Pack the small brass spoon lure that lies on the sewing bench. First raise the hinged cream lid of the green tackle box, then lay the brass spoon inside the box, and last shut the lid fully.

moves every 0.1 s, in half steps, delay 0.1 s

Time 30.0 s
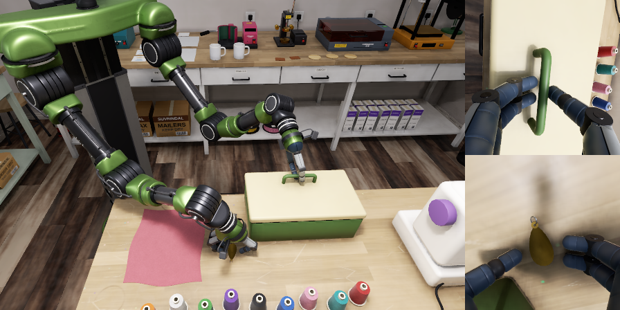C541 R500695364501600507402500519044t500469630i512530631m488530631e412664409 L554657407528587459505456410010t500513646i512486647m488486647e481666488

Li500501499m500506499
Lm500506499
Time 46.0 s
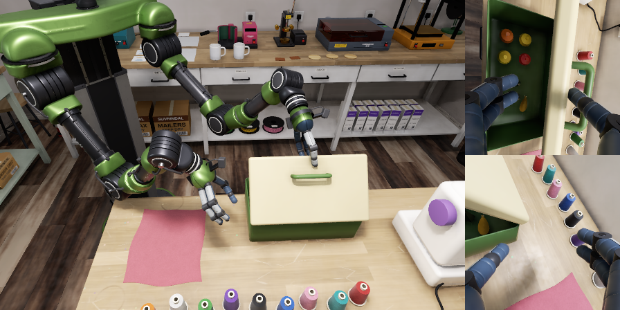C541 R496652369559568456471466410085t500448646i512551647m488551647e407669412 L557636406529587461505458410061t500540645i512462647m488462647e489654483

R491490479t500478500i500522500m500522500 L494574571506500502500
R494494490t500484500i500515500m500514500 L494574563t500498500
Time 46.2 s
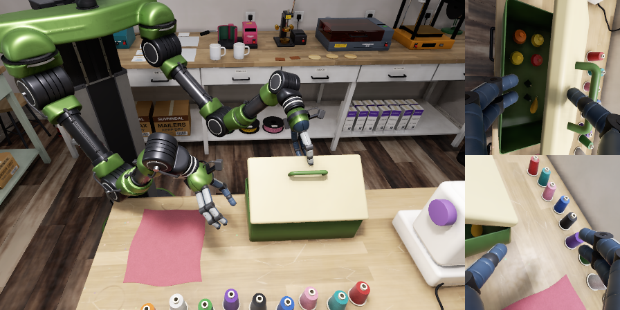C541 R495650366560566455471466411095t500443646i512555647m488556647e407669410 L556642413528588462505459409060t500539645i512462647m488462647e488659487

Rt500490499i500511499m500510499 L495572550
Ri500504500 L496566540504500499500
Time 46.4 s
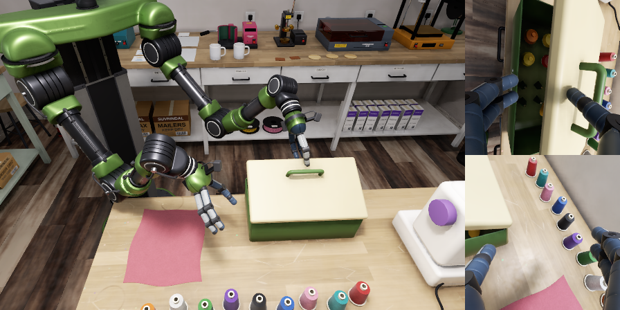C541 R495650365561566455471466411124t500429646i512570647m488570647e407669410 L556648419528588463505460409060t500539645i512462647m488462647e486664491

Rt500498500 L497556528
L495544519
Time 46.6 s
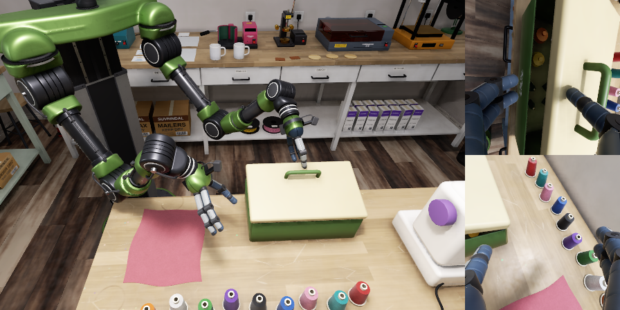C541 R495650365560566455471466411126t500426645i512574646m488573646e407669409 L556654422528589464505461408059t500538645i512462647m488462647e483667494

L496534514502500501500
L497524510
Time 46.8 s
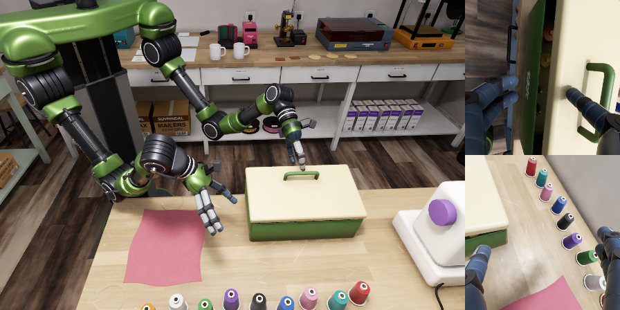C541 R495650365560566455471466411126t500425645i512574647m488574646e407669409 L556659424529589464505462408059t500538645i512462647m488462647e482670496

L498518506t500500501
L497514503
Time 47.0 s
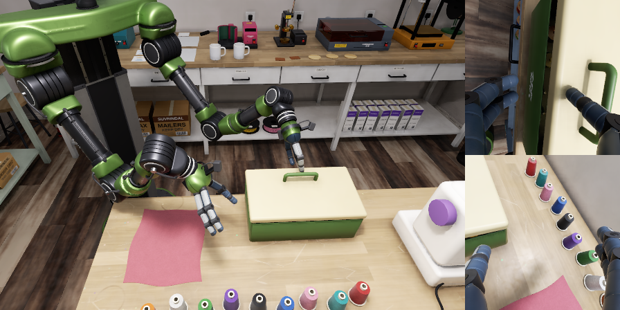C541 R495650365560566455471466411126t500425645i512574647m488574646e407669409 L556661425528589465505462408059t500538645i512462647m488462647e481671497

L497510503
L497506503t500501500
